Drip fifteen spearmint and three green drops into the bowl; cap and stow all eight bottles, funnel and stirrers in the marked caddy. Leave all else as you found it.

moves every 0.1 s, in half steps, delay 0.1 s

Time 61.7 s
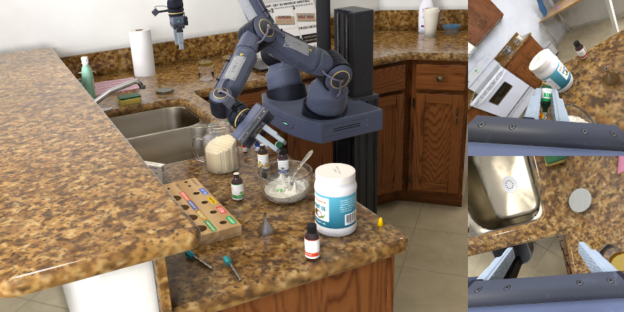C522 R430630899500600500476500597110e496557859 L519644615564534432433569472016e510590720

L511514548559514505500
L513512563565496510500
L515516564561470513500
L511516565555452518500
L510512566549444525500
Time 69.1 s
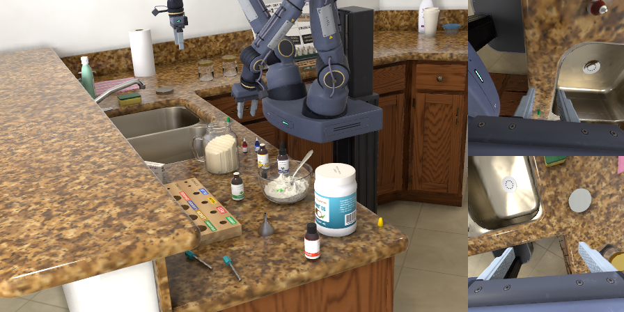C522 R430630899500600500476500597110e496556859 L497666756487593535406500465037e557552733

L485498618477540494500
L476498612476542496500
L462506610476544498500
L454516608475542502500
L453530604474542504500
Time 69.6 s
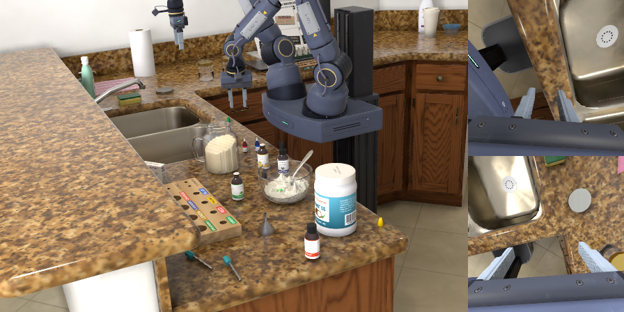C522 R430630899500600500476500597110e496556859 L489666786501599516400500503037e543553754

L456540592476538504500
L467548564484528504500
L480550538491518504500
L492532515
hold
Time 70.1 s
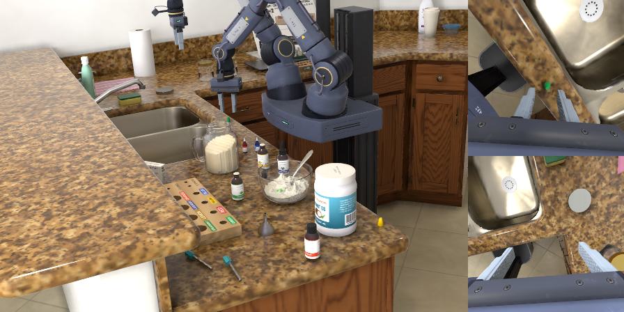C522 R430630899500600500476500597110e496556859 L480678804500600499404500528037e529563778

hold
L503498497500500500500
hold
hold
hold
hold
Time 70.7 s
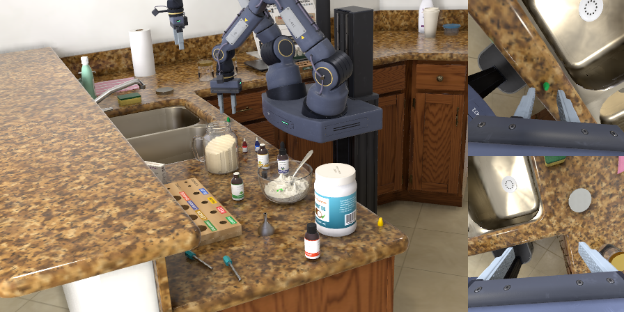C522 R430630899500600500476500597110e496556859 L480678804500600500404500528037e529564779

hold
L504498499
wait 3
L500514498
L499530498
L499540498
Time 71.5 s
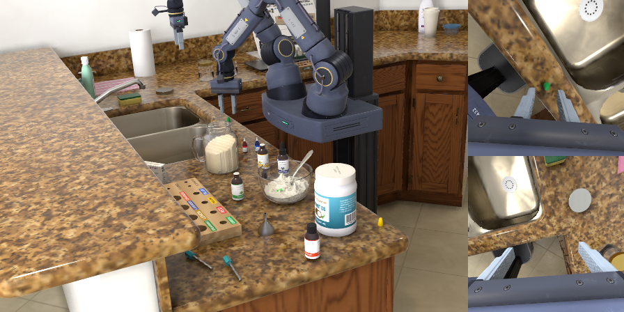C522 R430630899500600500476500597110e496556859 L480679804500600500404500528037e528564779

L500536498
L505524497
hold
L502498499
hold
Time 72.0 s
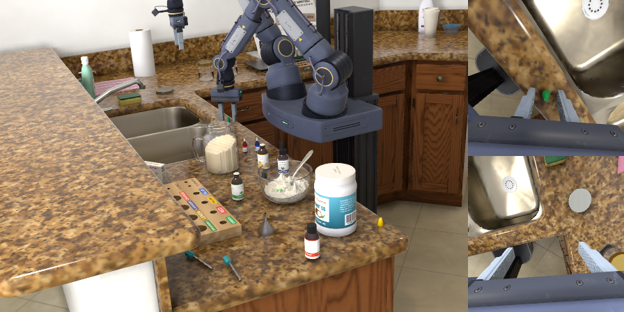C522 R430630899500600500476500597110e496556859 L480687804500600500404500528037e524567781

hold
hold
L502500500500500500463
hold
hold
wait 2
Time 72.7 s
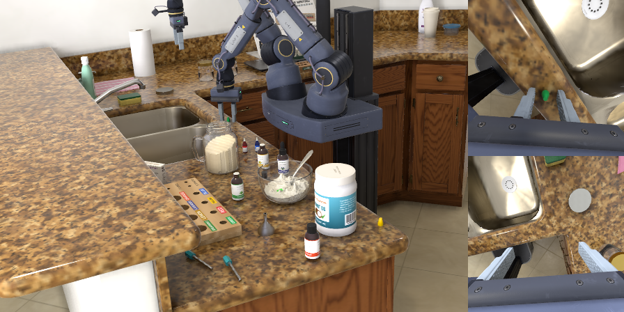C522 R430630899500600500476500597110e496556859 L480687804500600500404500528034e524568781

hold
hold
L502498499
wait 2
L518468463500490500500
L532440423500478500500
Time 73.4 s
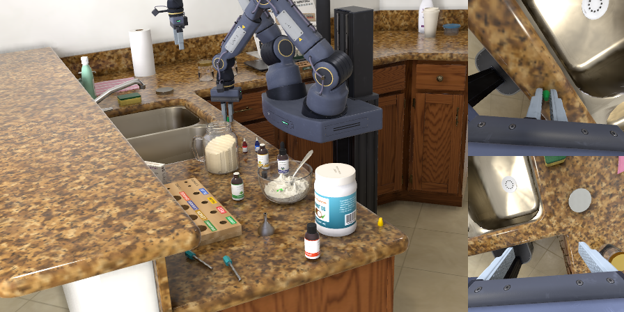C522 R430630899500600500476500597110e496556859 L480686804500600500404500528012e524568781

L541444393501466502500
L544470383500460500500
L547480380498458500500
L548480382498458500500
L553478379500456500500
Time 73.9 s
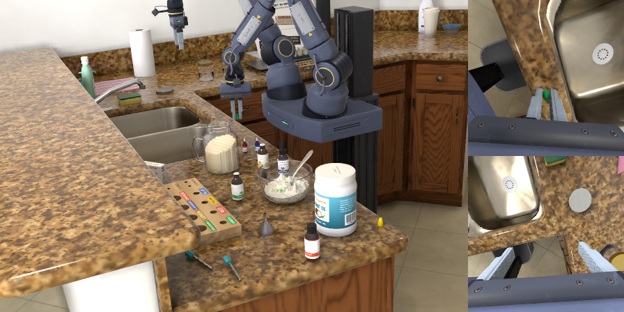C522 R430630899500600500476500597110e496556859 L490676775499600500400499495012e537556766

L552480377500456500500
L548482376498458500500
L546482374498458500500
L542480376498458500500
L542480376498456500500
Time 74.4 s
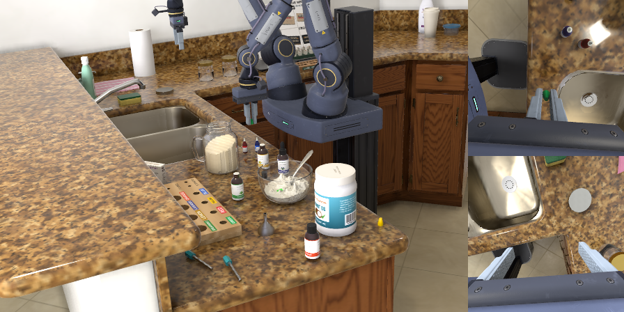C522 R430630899500600500476500597110e496557859 L503671743499600500410499457012e550551751

L545482379498458500500
L551482379498458500500
L553482381498458500500
L552484383498458500500
L547486386498458500500
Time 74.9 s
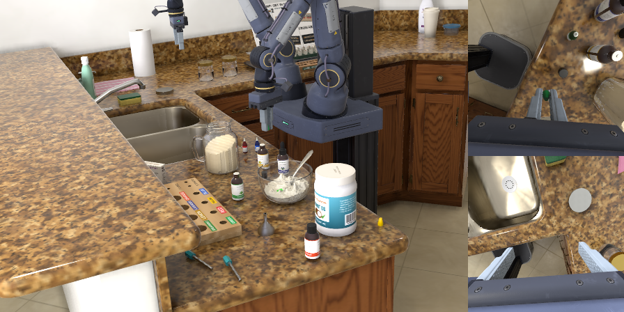C522 R430630899500600500476500597110e496557859 L515666712500600500432500426012e561550739

L545490388500460500500
L535506410500472500500
L527520435498482500500
L515518465
hold
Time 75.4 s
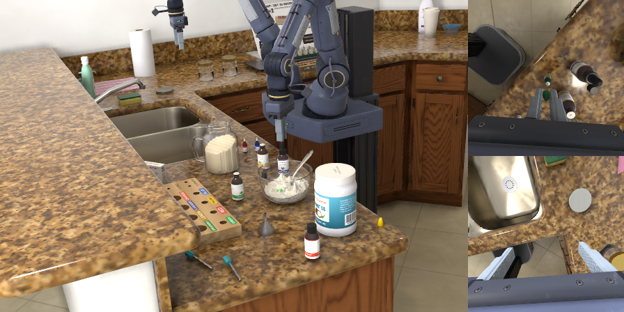C522 R430630899500600500476500597110e496557859 L524667689500600500455500411012e559552733

L502500499
L502500500500500500500
hold
L502498500
hold
L501502502
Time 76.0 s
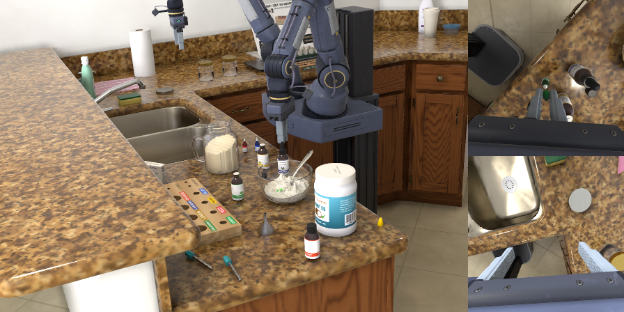C522 R430630899500600500476500597110e496557859 L524668688500600499454499411012e557553732

L501506504498500501500
L501506504
hold
L502500500
hold
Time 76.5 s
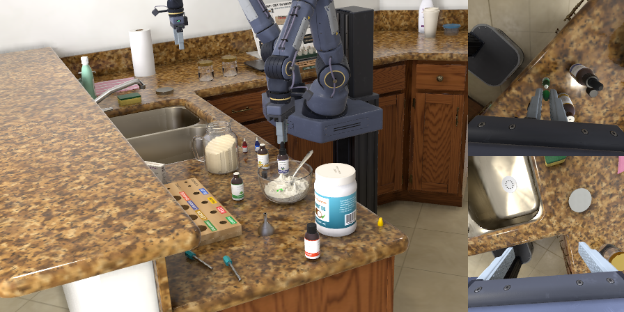C522 R430630899500600500476500597110e496557859 L524669689499600498454498411012e557553732

hold
hold
L502500500
hold
L501500502
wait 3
L502502499
L502506499
L502508499
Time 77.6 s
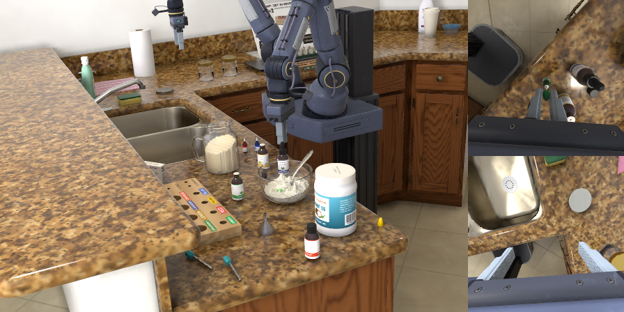C522 R430630899500600500476500597110e496557859 L524669689499600498454498411012e557553732

L502510500
L502510499
L502510499
L502510499
L502510500
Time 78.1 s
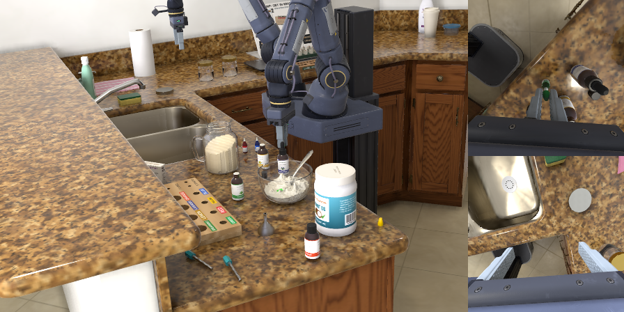C522 R430630899500600500476500597110e496557859 L524672689499600498454498411012e554554731

L500510500
L502510500
L502510499
L502508500
L502510500
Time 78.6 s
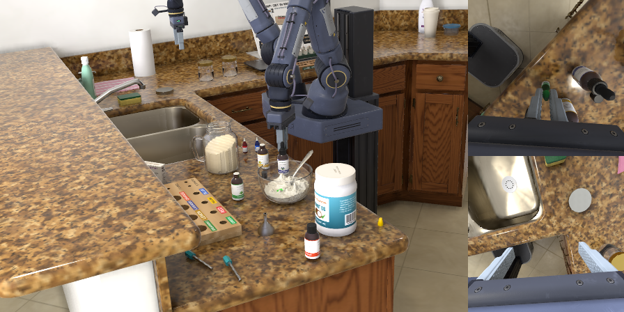C522 R430630899500600500476500597110e496556859 L524675689500600498455498411012e552555730

L502510500
L502510500
hold
hold
hold
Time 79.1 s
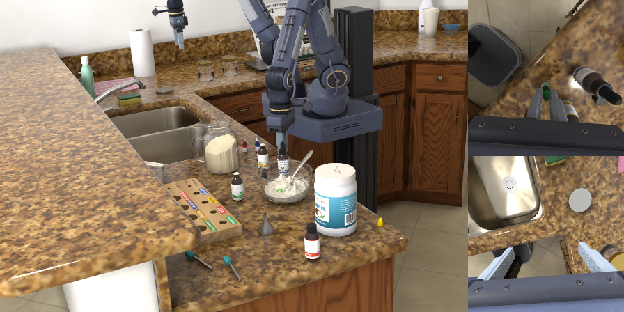C522 R430630899500600500476500597110e496556859 L524677689499600498454498411012e550556729

L502500499500528500500
L502504499498566500500
L502506500498590500500
L502506500499594498500
L502506499500596498500
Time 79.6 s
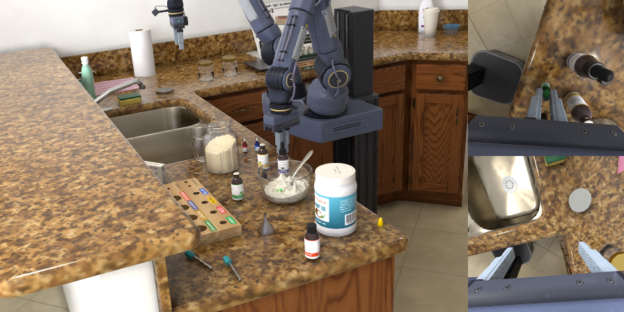C522 R430630899500600500476500597110e496556859 L524677689499600498419498442012e553556727

L502506499500598498500
L504504499499596498500
L502504499499598498500
L502504499499598498500
L502506499499596498500
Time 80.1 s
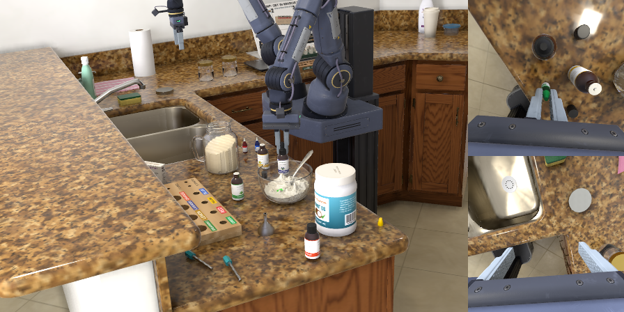C522 R430630899500600500476500597110e496557859 L524677689499600498403500526012e559556722

L504506501499596498500
L504504501500596498500
L502504500500598498500
L502506499499596498500
L502506499499598498500
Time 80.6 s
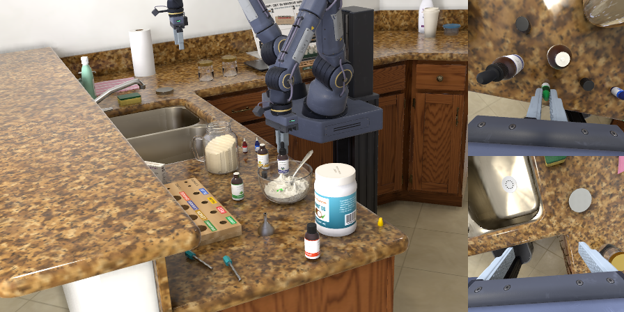C522 R430630899500600500476500597110e496557859 L524678689500600498457501590012e563557719

L502504499499596498500
L502504500499598498500
L502506500499598498500
L504506501500596498500
L504506501500596498500
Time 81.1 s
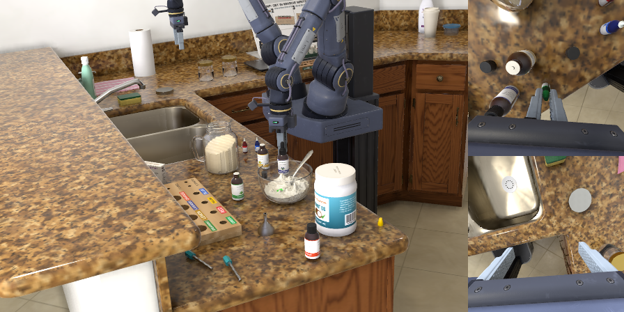C522 R430630899500600500476500597110e496557859 L524678689500600498542502591012e566558717

L502506500500598500500
L502504500498598500500
L502506500499598498500
L502506500499598498500
L502506499500576500500
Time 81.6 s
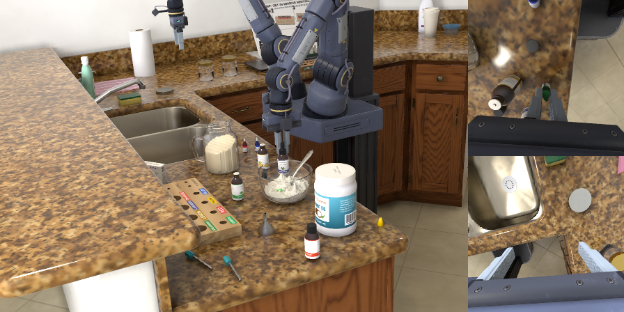C522 R430630899500600500476500597110e496557859 L524678689500600497597501526012e568559714

L502504499500540500500
L502504500
hold
hold
L502500500500500500517
L502496500
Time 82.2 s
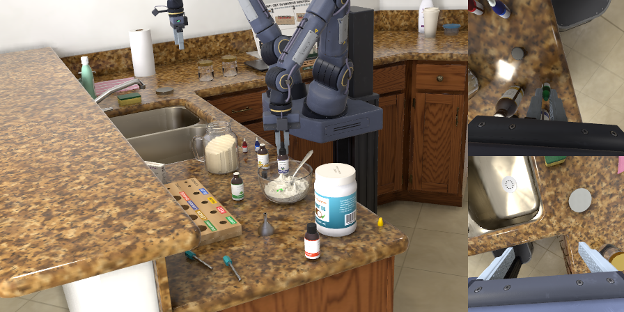C522 R430630899500600500476500597110e496557859 L524678689500600497600500499012e569560713

hold
hold
hold
hold
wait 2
L502500500500452500500
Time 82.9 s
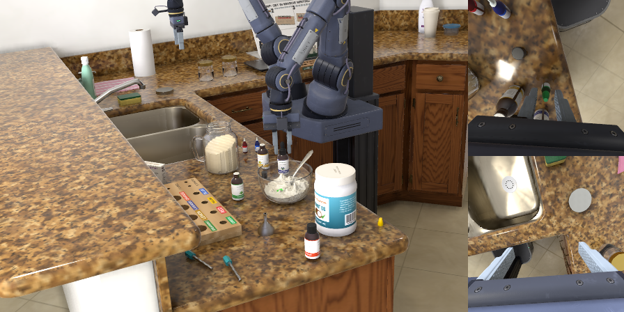C522 R430630899500600500476500597110e496557859 L524677689500600497600500499029e570559714

L504500501502404500500
L502500500501384502500
L502500500500384500500
L502498500500382500500
L502498500500382500500
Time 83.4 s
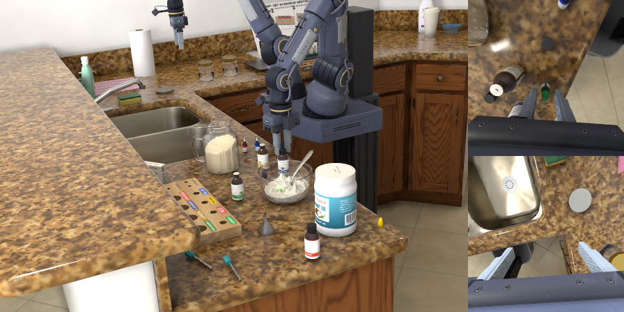C522 R430630899500600500476500597110e496556859 L524677689501600498572500569029e567559715

L502498500500380500500
L502500500502382500500
L502500500501382502500
L502498500500380502500
L503498503500380500500
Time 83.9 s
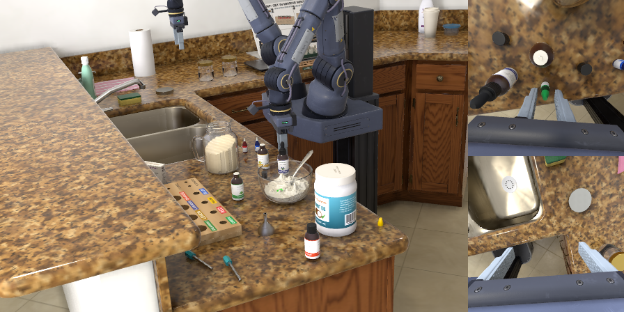C522 R430630899500600500476500597110e496556859 L524677689501600500475500597029e564558717

L502500500500380500500
L502500500500384500500
L500498500500384500500
L502498500500382500500
L502500500500384502500
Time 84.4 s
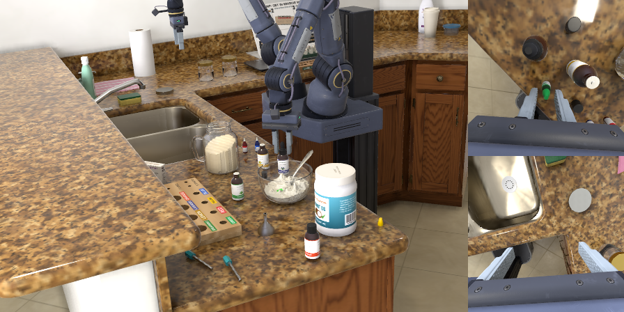C522 R430630899500600500476500597110e496556859 L524677689500600501403500523029e560557721

L502500500500382502500
L502500500500384500500
L500498500500384500500
L500498500500382500500
L502498500500382500500
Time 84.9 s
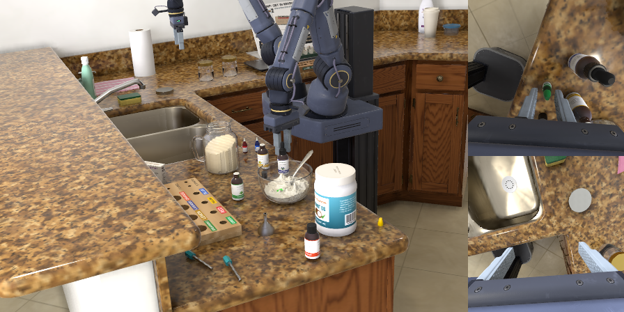C522 R430630899500600500476500597110e496556859 L524677689499600501433500426029e554556725

L502500499500392498500
L502500499500430500500
hold
L504498501500496500500
hold
